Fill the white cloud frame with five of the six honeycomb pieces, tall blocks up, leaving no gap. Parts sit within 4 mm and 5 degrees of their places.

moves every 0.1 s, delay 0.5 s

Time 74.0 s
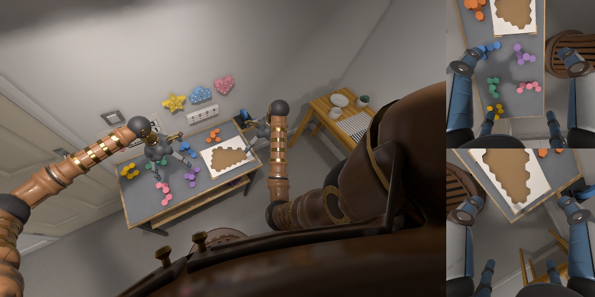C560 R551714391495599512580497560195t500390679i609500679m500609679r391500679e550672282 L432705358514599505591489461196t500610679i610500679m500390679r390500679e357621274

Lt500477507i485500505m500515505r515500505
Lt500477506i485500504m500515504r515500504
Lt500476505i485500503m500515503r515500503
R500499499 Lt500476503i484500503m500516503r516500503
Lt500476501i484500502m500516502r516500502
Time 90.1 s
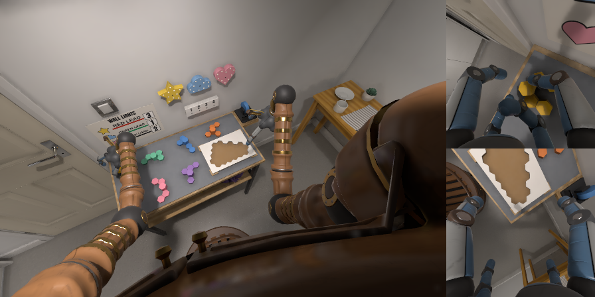C560 R551695391495599512580497560195t500390679i609500679m500609679r391500679e553671289 L344740365443582492487500599050t500534679i552500679m500465679r526500613e422660275

hold
Re505500502
hold
hold
Re506499503
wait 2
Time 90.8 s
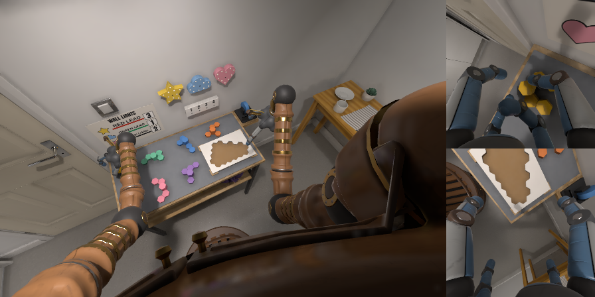C560 R551695391495599512580497560195t500390679i609500679m500609679r391500679e553671289 L345740365443582492487500599050t500534679i552500679m500465679r526500613e422660274

Re505500503
hold
hold
hold
hold
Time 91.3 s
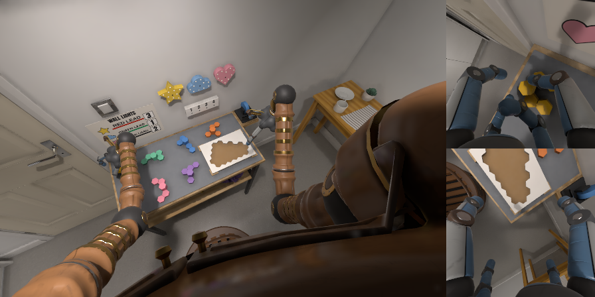C560 R551695391495599512580497560195t500390679i609500679m500609679r391500679e555671289 L345740365443582492487500599050t500534679i552500679m500465679r526500613e422660274

L500496499
L500494499
L500497499
L501502498
L501503499
L501503499
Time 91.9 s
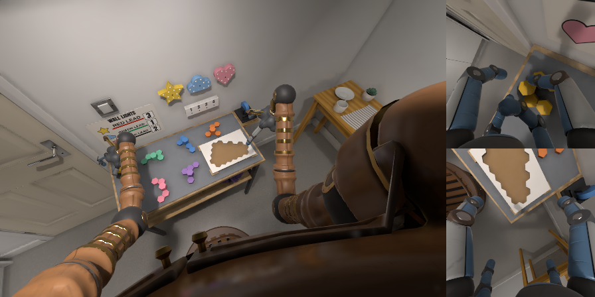C560 R551695391495599512580497560195t500390679i609500679m500609679r391500679e556671289 L345740365443582492487500599050t500534679i552500679m500465679r526500613e422660274

hold
L500500499
hold
hold
hold
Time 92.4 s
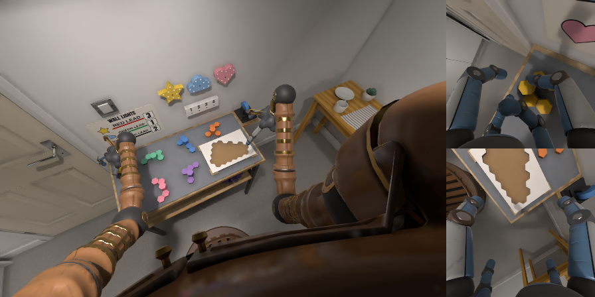C560 R551695391495599512580497560195t500390679i609500679m500609679r391500679e556671289 L345739365443582492487500599050t500534679i552500679m500465679r526500613e422660274

R500501499
R500504499e502504502 L500498499e500502504
R500506499e502507503 Le500507503
R500508498e502510503 Le500510502
R500511499e501512502 Le500512502
R500514499e501515502 Le500514502
R499515499e501517503 Le500516502
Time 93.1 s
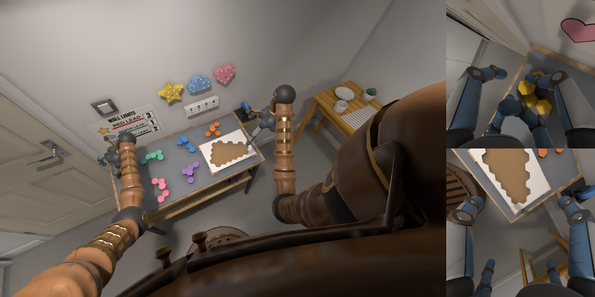C560 R551695391495599512580497560195t500390679i609500679m500609679r391500679e556671289 L345740365443582492487500599050t500534679i552500679m500465679r526500613e422660274

R500517498e501518503 Le500518502
R500518498e501519502 Le499519502
R500519499e501520502 Le499519503
R500520499e501520502 L499499499499500500500e499519504
R500520499e501520502 Le499519504
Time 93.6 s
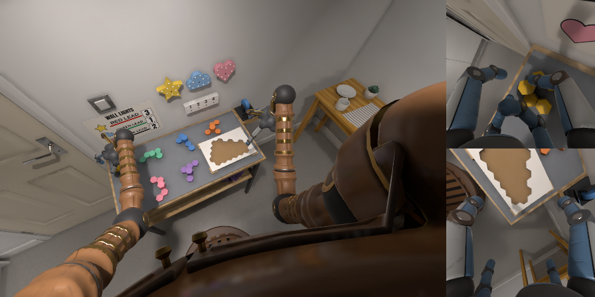C560 R551695391495599512580497560195t500390679i609500679m500609679r391500679e556670289 L345733365443582493487500599050t500534679i552500679m500465679r526500613e423660273

R500520499e501520502 Le499519504
R500519499e501520502 Le499519504
R500518499e501520503 Le499519504
R500516499e501518503 Le499517504
R499515499e501515502 Le499514504
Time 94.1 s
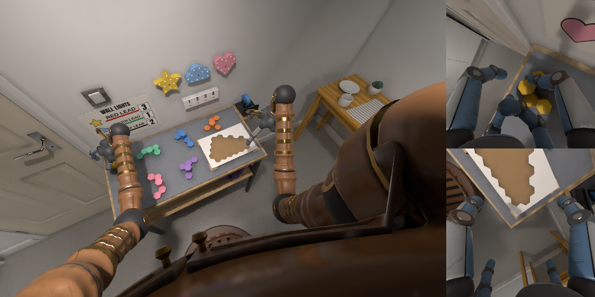C560 R551695391495599512580497560195t500390679i609500679m500609679r391500679e556670289 L345722365443582492487500599050t500534679i552500679m500465679r526500613e424660273

R499513499e501513502 L500500499e499511504
R500511498e501511502 Le499509504
R500508498e501508502
R500505499e501505502 L500500499
hold
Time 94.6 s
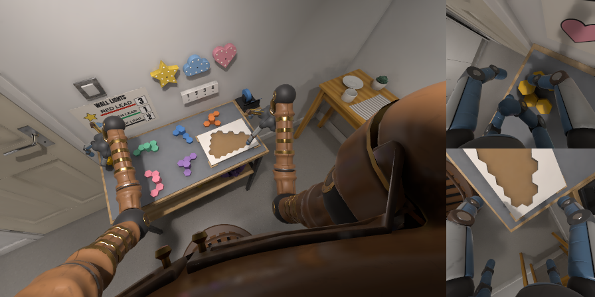C560 R551695391495599512580497560195t500390679i609500679m500609679r391500679e556670289 L345711365443582492487500599050t500534679i552500679m500465679r526500613e424660273

hold
L500504499
L499509499
L499514499501500500500
L500518499
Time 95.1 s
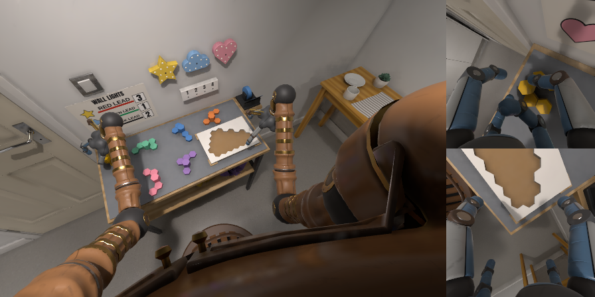C560 R551695391495599512580497560195t500390679i609500679m500609679r391500679e557671289 L345706365443582492487501599050t500534679i552500679m500465679r526500613e423661274

L501516499
L500511499
hold
L500501498
hold
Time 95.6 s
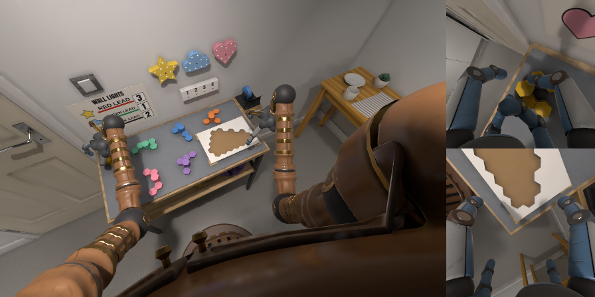C560 R551695391495599512580497560195t500390679i609500679m500609679r391500679e557671289 L345711365443582492487500599050t500534679i552500679m500465679r526500613e423661273

hold
Lt500490500m500506501
hold
Lt500492500m500507500
Lt500497500m500507499
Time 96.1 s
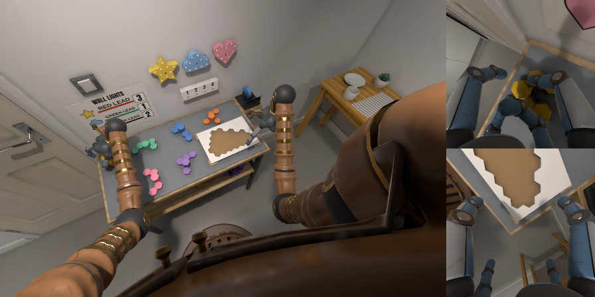C560 R551695391495599512580497560195t500390679i609500679m500609679r391500679e557671289 L345715365443582492487500599050t500534679i552500679m500465679r526500613e424661273

Lm500506499
Lt500498500m500509498
Lt500497499m500511496
Lt500496498m500513495
Lt500495497m500512494
Lt500493496
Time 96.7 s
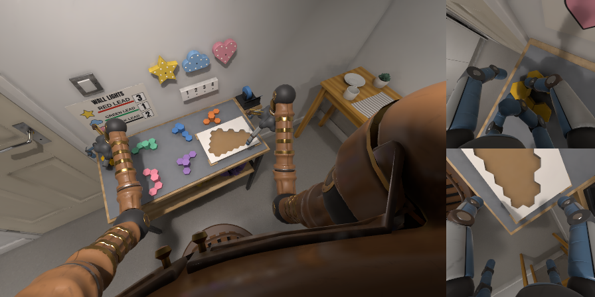C560 R551695391495599512580497560195t500390679i609500679m500609679r391500679e557671289 L345715365443582493487500599035t500525679i552500679m500471680r526500613e424661273

Lt500491495m500509495
hold
hold
hold
L499497499
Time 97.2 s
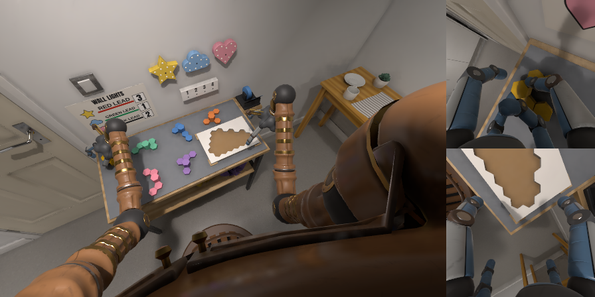C560 R551695391495599512580497560195t500390679i609500679m500609679r391500679e557671289 L345715365443582493487500599032t500527680i552500679m500475680r526500613e424661273

L500492499
L500487499
L500482499
L500478499
L500478499
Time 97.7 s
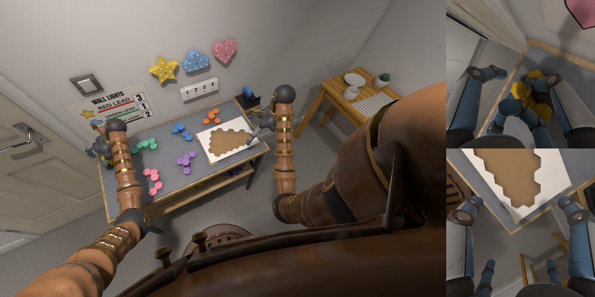C560 R551695391495599512580497560195t500390679i609500679m500609679r391500679e557671289 L345715365443582493487500599032t500525679i552500679m500474680r526500613e424661273

L499482499
L499489499
L500494498
hold
L500498499
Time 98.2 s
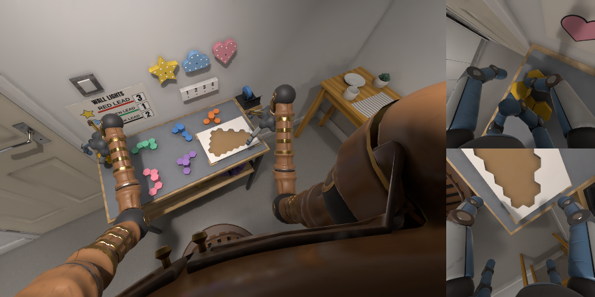C560 R551695391495599512580497560195t500390679i609500679m500609679r391500679e557671289 L345706365443582493487500599032t500525679i552500679m500474680r526500613e424661273

hold
hold
L503493500500501500500
L508486500500504500500
L516486501500509499500
